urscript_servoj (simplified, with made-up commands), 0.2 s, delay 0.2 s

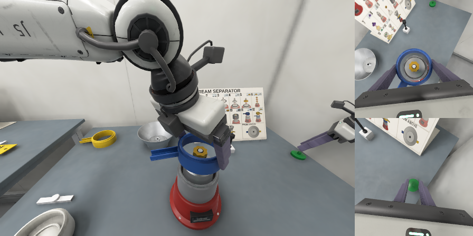R joints 106 66 -110 42 -59 76 -59, 551 -604 842, 39 23 -89, 51 -86 0, 34. L joints 130 17 -94 106 -68 66 40, 389 -76 999, 29 -35 -89, -77 -64 0, 115. Torso joints 210. Base. Camera 161 -5 1207, 89 -5 -46, -5 -100 0
right: servoj([1.8437, 1.1598, -1.9200, 0.7329, -1.0233, 1.3281, -1.0210])
right: rq_move(187)
left: servoj([2.2738, 0.3001, -1.6389, 1.8496, -1.1828, 1.1606, 0.6990])
left: rq_move(25)
set_torso([0.210])
set_base([0.000, 0.000, 0.0000])

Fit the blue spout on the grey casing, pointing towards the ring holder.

left: servoj([2.2178, 0.2964, -1.7098, 1.9408, -1.2967, 1.0658, 0.7807])
left: rq_move(37)
set_base([0.000, 0.000, -0.0001])
